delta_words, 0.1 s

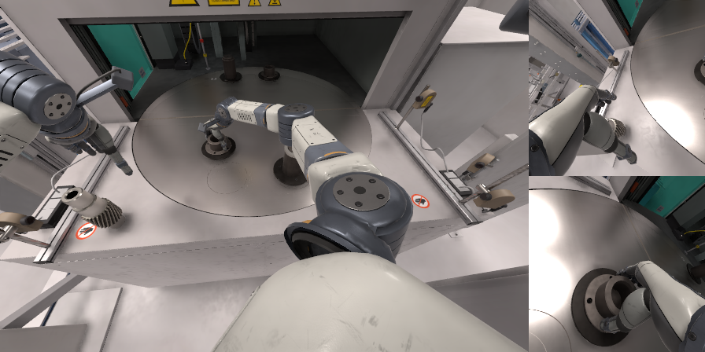R -202 513 568, 0 100 0, -77 0 64, 85, tips 15 0 124, 21 102 125, 4 98 125, -12 98 122, -28 98 106. L -342 296 278, 0 100 0, 77 0 -64, 96, tips 15 12 123, 21 -106 124, 4 -106 125, -13 -107 122, -28 -104 102. Camera 552, 0 80 61, 100 0 0

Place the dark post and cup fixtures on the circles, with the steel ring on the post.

R left 1 tipaway 0 close 6t500505500i500502500m500495500r500495500l500495502 L right 0
